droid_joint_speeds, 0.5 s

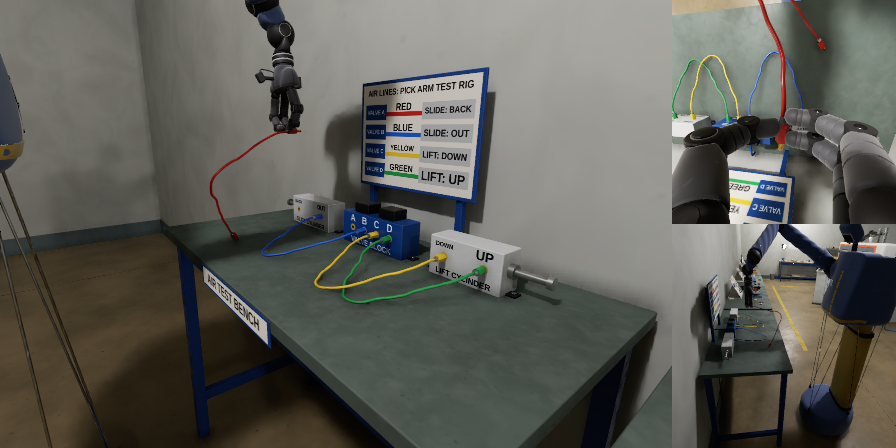R joints 125 12 -134 100 -61 29 85, 769 -80 323, -3 -16 -99, 10 98 -16, 4, tips 0 -16 159, 15 10 161, -15 12 161. Torso joints 847. Base. Camera 201 -1026 336, 60 76 -25, 79 -62 0

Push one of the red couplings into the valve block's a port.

[-0.33, 0.16, -0.11, -0.04, 0.07, -0.38, -0.27, 1.00, 0.000, 0.000, 0.000, 0.000, 0.000, 0.000, 0.000, 0.000, 0.000, -0.001, 0.000, 0.000, 0.000]
